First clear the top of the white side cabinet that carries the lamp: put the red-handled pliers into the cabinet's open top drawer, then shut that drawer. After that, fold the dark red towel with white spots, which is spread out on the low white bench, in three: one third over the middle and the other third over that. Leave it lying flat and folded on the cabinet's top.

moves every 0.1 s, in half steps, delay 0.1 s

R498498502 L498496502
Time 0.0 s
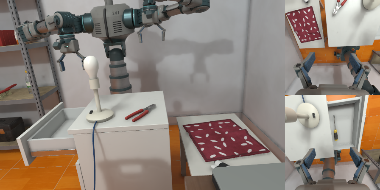C518 R418536477499600500401499512096e353490523 L510514499500600500401500512096e579472539

B498505503
B493517509
L504498504 B487531517
R514492505 B482541522
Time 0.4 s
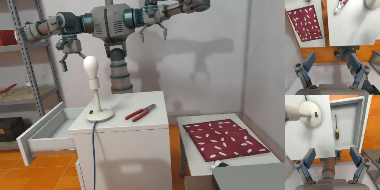C518 R430537478501600501400500508096e363491522 L521513504501600500400501509096e588472545

B481543523
B483537521
B488525515
hold
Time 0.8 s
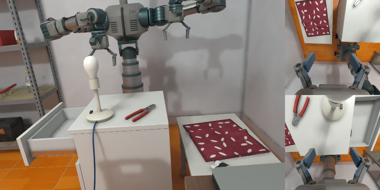C518 R456536482498600500400498503096e385490522 L546515512498600500400498504096e608472559

hold
hold
hold
hold
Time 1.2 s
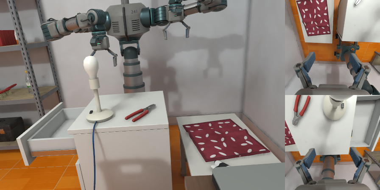C518 R450536482500600500400500503096e382491523 L540513512501600500400501504096e606471557

hold
hold
hold
hold
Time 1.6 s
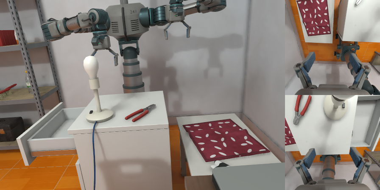C518 R454536482499600500400499503096e385490522 L544514512499600500400499503096e608472559

hold
R507472510500508498500 L518488491500510500500 B500500500
R525442517500514498500 L547480476500520500500
R541420522500520500500 L570476465500526498500
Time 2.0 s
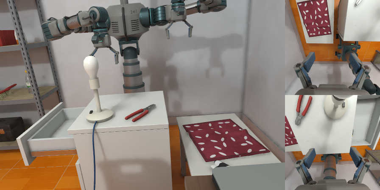C518 R456530484500600500400500508096e386488522 L548512510499600500401499511096e609473561

R547410522500524500500e539446486 L580474462500530498500
R552408511500528500500e549424486 L572476464500528498500
R555412491500532500493e561420489 L556478471500522498500
R556430461500534498500e577440490 L531486486498512498500
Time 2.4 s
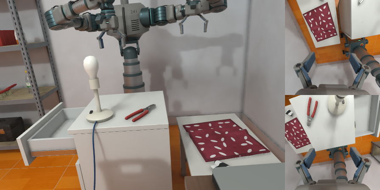C518 R470509484499600500405499533093e397473519 L565507501499600501405499532096e610473564

R555452433500534498488 L508492496498504498500
R548476416500530498500
R543492408498526500496
R534500416498522500500
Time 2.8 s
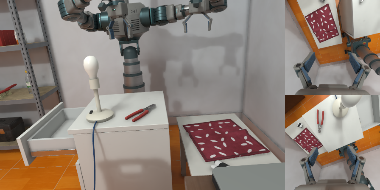C518 R480505467500600501414499551080e419467518 L565507501500600500405500533096e610473564

R525500435498518500500
R510500464496510500500
hold
R494500502
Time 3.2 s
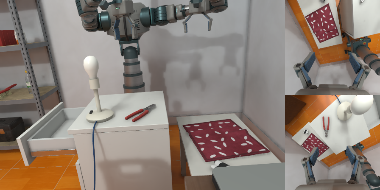C518 R484505458500600501419500558080e433467519 L565507501500600500405500532096e610473564

hold
hold
hold
R496496506
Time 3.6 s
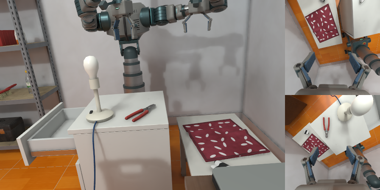C518 R483505458500600500418500558080e432467519 L565507501500600500405500532096e610473564

R496496508 L498494504
R496496508
hold
hold
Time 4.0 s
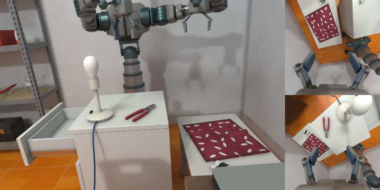C518 R483505458500600500418500558080e431467519 L565507501500600500405500532096e610473564

L498496502
R498500504 L498498502
R496508504e512520499 L498506502e498520494
R496520504e508538492 L498518502e501540488
R498532504502500500500e508548492 L498528502e499548488
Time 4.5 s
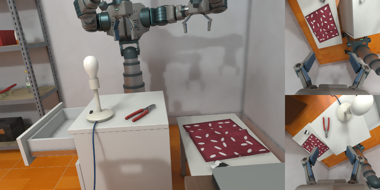C518 R483507459500600500418500558080e431471518 L565509501500600500405500532096e611477563

R498538502e506556490 L498534500502500500500e499554488
R498542504e503562488 L498542502e501560488
R496550504e501570486 L498550502e501562490
R496550504e501568486 L498550502e501558490
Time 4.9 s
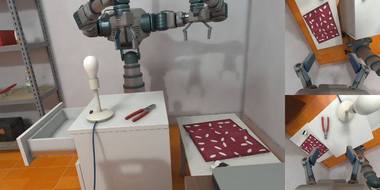C518 R483518458500600501418500558080e429485515 L565520501500600501405500533096e611489561

R496546504e501558486 L498544502e503554490
R498540504e505554488 L498538502e501552490
R498530504e508546490 L498530502e501546488
R498528504e508540490 L498526504e501538490
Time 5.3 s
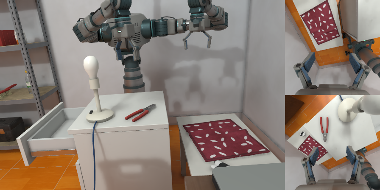C518 R483527458500600501418500558080e428497512 L565529500500600501405500532096e611500560

R498526504502500500500e506538490 L498524504e501536490
R498534504e505548486 L498532502e501546488
R498542502e503558484 L498540500502500500500e501554486
R498544502e503562484 L498542500e501556486
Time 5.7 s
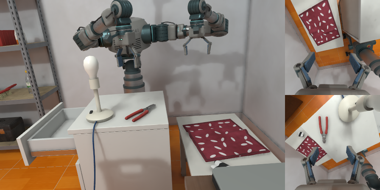C518 R483536458500600502418499558080e426508509 L565537501500600501405499533096e612510559

R498540502e503560484 L498540502e501554488
R498540504e503560484 L498542504e501554490
R498544504e499558484 L498544504e501556490
R498544502e497552484 L498542502e501556488
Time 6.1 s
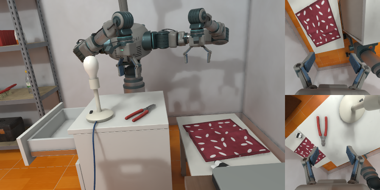C518 R483547458500600502418499558080e425522505 L565549501500600502405499533096e613522557

R498540502e497548484 L498540502e501554488
R498538504e497544484 L498536502e501552488
R498534504e495540484 L498534502e501548488
R498536504e495542484 L500536504e501550488
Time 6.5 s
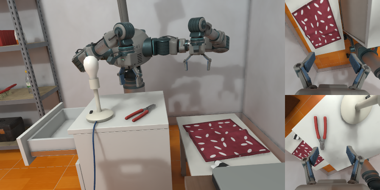C518 R483556458500600501418499558080e422532502 L565558501500600501405499532096e613532556

R498538502e495544484 L500540502e501552490
R498538502e495542484 L498540502e501550490
R498534504e495538484 L498534502e501548488
R500530504498500500500e495538484 L498530504498500498500e501546488
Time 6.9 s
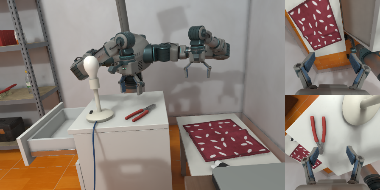C518 R483565458500600501418499558080e420541498 L565566501500600501405499532096e614543555

R500526504e497538482 L498526504e501546488
R498518504e501532484 L498520502e501540488
R498506504e503518490 L498510502e498528494
R500496504498500498500 L498500504498500500500e498512494
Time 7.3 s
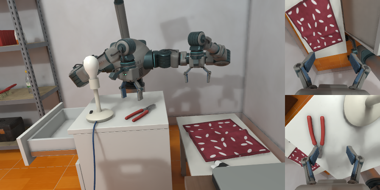C518 R483569458500600501418500558080e418547494 L565571501501600501405500533096e614551553

R500494506
L498498502
hold
hold
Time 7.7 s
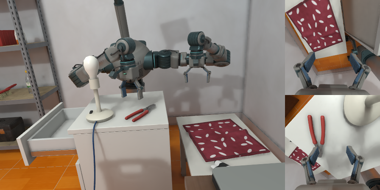C518 R483568459501600500418501558080e418547494 L565570501501600500405501532096e614551553

R519500485500500502500e526476503
R540502470e550452507
R548502464e564448509
R544502466500502500500e569458514
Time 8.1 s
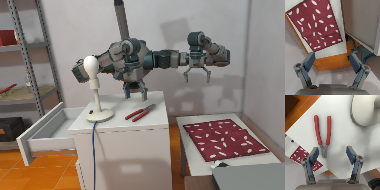C518 R491569452499600501418499558080e426539496 L565571501501600500405501532096e614550553

R525500479e548476510
R506496494
hold
hold
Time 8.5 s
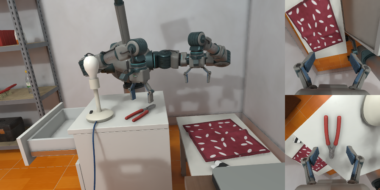C518 R493569450499600501419499558080e431535497 L565571501501600500405501533096e614551553

hold
hold
R500496502
R500496500
hold
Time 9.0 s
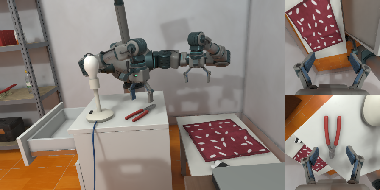C518 R494569450499600500419499558080e432535497 L565571501501600500405501533096e614551553

hold
hold
R498522500500506500495
R500546498500512500494
R500554498500512500500
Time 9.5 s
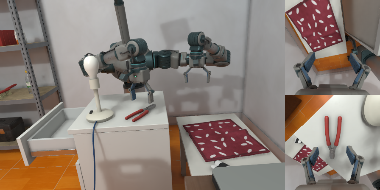C518 R494574449499600501422499562074e431538497 L565571501501600500405501532096e614551553

R500546500500506500488
R498534504
R498524504
R498510502498500498500
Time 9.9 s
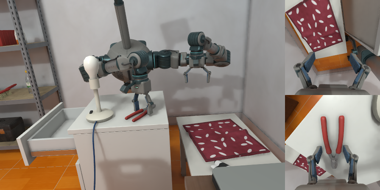C518 R494582449499600501423499564063e431543496 L565571501501600500405501533096e614551553

R498504504500500500474
hold
hold
R498508502500500500500
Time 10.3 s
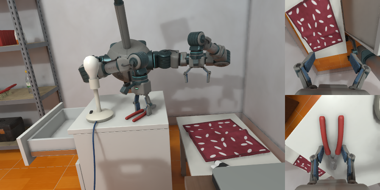C518 R494582449499600500423500564049e430543496 L565571501501600500405501532096e614551553

R498508502500500500490
R498508502502500500490
R498506502
R498496502
R498482502
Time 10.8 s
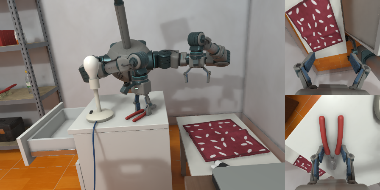C518 R494582449499600500423500564049e431543496 L565571501501600500405501532096e614551553

R498458502500500500500
R498440504
R498454506
R498482504
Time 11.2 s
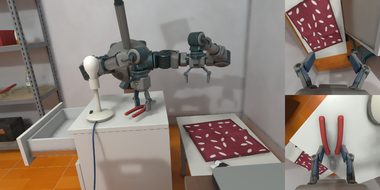C518 R494574449499600500423499564049e432538497 L565570501501600500405501533096e614551553

hold
hold
hold
hold
hold
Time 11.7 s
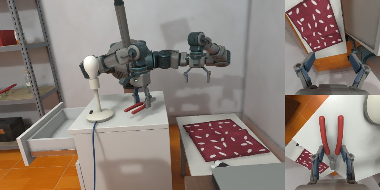C518 R494573449499600500423499564049e432538497 L565571501501600500405501533096e614551553

R496496504
hold
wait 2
R486494533500496500500e474506495
R473490567498492500500e434498491
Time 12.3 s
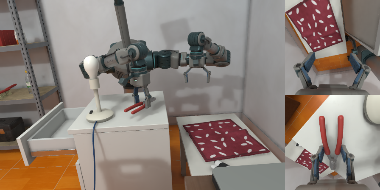C518 R494573450499600501423499564049e429539496 L565571501501600500405500533096e614551553

R462486588498488498500e414480494
R457486600502484498500e418474500
R455488606504484500500e428474504
R455488606504484500500e435472509
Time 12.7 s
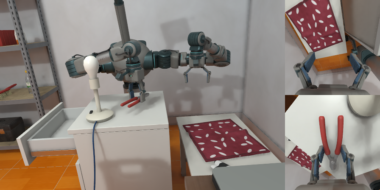C518 R486572469500600499417501556049e409534496 L564571501500600500405500532096e614551553

R451488604504484500500e437482511
R441486595502484500500
R422488576502482502500
R405492553502482502500
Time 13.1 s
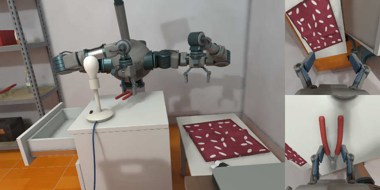C518 R471570491500600499410500544049e393531499 L565571501500600500405500533096e614551553

R392494531502484500500 L498496502500500500500
R387496514502484502500e400512541
R388496506502484502500e399492555
R388494504500484502500e405496561
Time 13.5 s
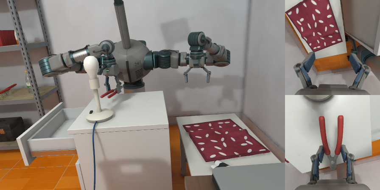C518 R451570495500600500406500534049e370532509 L564570501500600500405500532096e614550553

R386494502500484502500e411512564
R386498496500484502500e421522564 L500498502
R387500484500484502500e429526564
R389500474500486502500e441524561
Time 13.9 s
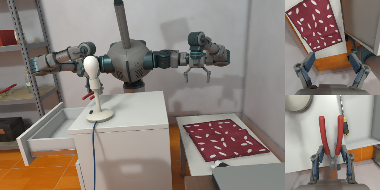C518 R424570494500600500402500521049e351536524 L565571501500600500405500532096e614550554

R394502465500486502500e453520554
R394506457500484502500
R396516455500484502500
R406530459498486502500
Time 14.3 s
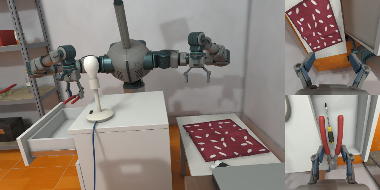C518 R401573485500600501400500510049e342541535 L565571501500600500405500532096e614550554

R428558468498490502500
R453584480498494502500
R476602491e491532514
R492604500e496530508
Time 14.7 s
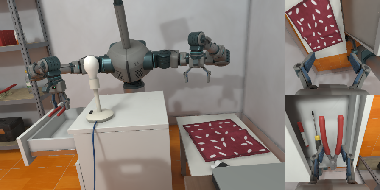C518 R391587480500600501400500505049e339547541 L565571501500600500405500532096e614550554

R498598502e500538502
R498586502
R498564502
R500542502
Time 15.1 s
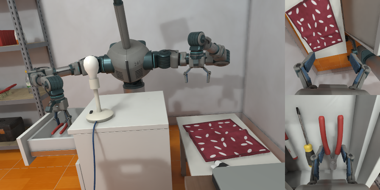C518 R390610480500600501400500505049e338554542 L564571501500600500405500533096e614550554

R500526502
R500516502
R500506502
R500502502500500500518
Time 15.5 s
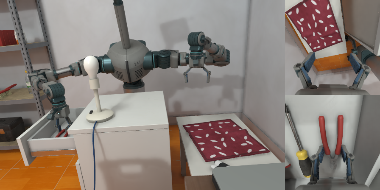C518 R390614480500600500400500505049e338555542 L564570501500600500405500532096e614550554

hold
hold
hold
hold
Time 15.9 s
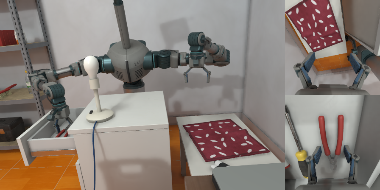C518 R390615480500600500400500505067e338556542 L565571501500600500405500532096e614550554

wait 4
R502498500
hold
hold
R500496500
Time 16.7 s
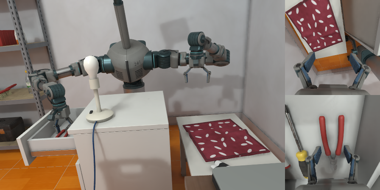C518 R390615480500600500400500505067e339556542 L565571501500600500405500532096e614550554

hold
R500492502
R500466502
R498436502500500500495
R494410502500500498500
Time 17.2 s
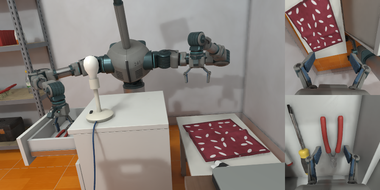C518 R390608480500600500400500505065e338554542 L564571501500600500405500532096e614550554

R486398501500500494484
R474394501501500488500e491468516
R458400502499500482476e489468525
R432422503499500474500
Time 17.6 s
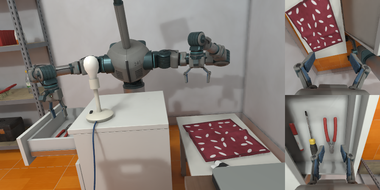C518 R385586480508600499400508504041e336547547 L565571501500600500405500533096e614550554

R412452506500500470473
R398478505500500468500
R396500505500500466478
R402526503500500464500
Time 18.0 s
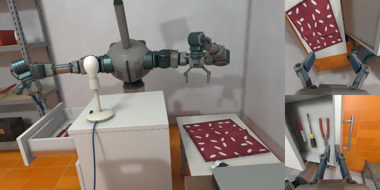C518 R364580481533594499406533504006e332547559 L565571501500600500405500532096e614550554

R422548500498500466500
R462570494497500472500
R499580490499500478500
R530558492499500486500
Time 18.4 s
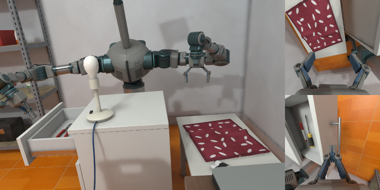C518 R354594479554584499416554503000e332551561 L564570501500600500405500532096e614550554

R550528497
R564506499
R574498500500502500500
R588496498e505502480
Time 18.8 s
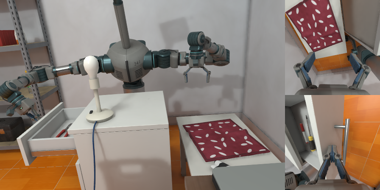C518 R369599478556583498417556504000e332553560 L564570501501600500405501533096e614550554

R600496497e505498478
R604496497
R602496497
R600496497
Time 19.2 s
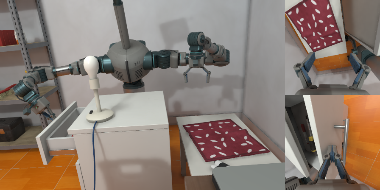C518 R390599477555583498417556504000e333553556 L564570501501600500405501532096e614551554

R598494497
R594494499
R582494498
R562496499
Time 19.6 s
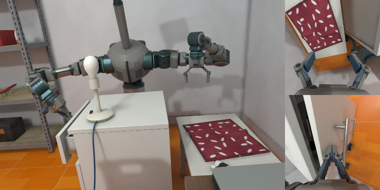C518 R409599477555583498417555504000e336555547 L564570501501600500405500533096e614551554

R544496500
R532496500e511498477
R530496502
R518496501
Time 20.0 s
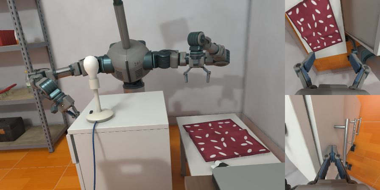C518 R416598476555583498417556504000e338554543 L564570501500600500405500532096e614550554

hold
R500498500498500498500
hold
hold
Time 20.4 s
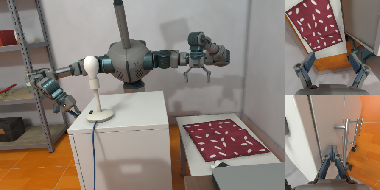C518 R417599476556583498417556504000e338555543 L565571501500600500405500532096e614550554

hold
R502496502
R506496502
hold
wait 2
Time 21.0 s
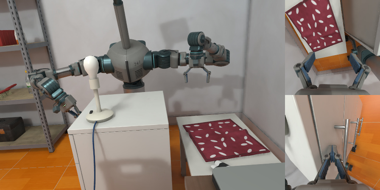C518 R417599476556583498417556504000e338555543 L564571501500600500405500532096e614550554

R488476507498494506500 L466498500500510500492e490504465
R469452514495488514500 L430498498500520500481e477508433
R453432522491482520500 L406496495500526502500e464506410
R451424528491478522500 L396498495500528502487e459500406
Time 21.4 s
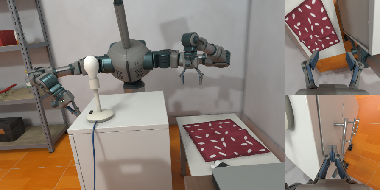C518 R410588480547588499412547492000e337551545 L549571500500600500411500547075e610551542

R472424537491476524500 L392498495500530502500e453486407
R500428544491476524510 L392496497500532502485e446470413
R524440547493474524507 L392496497500530502500e444462419
R540452544495472524511 L392496495500530502486e438450425
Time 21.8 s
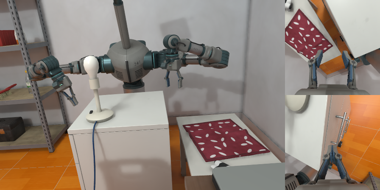C518 R411575489531595500408530473004e337545544 L525571499501600500424501566052e599545523

R554466537497470522500 L392498495500530504500e429448430
R562476533497470522516 L394496497500530504489e423464432
R569486527497470520500 L404496495500528504500e423482438
R573494524497470518511 L420498496500522504500
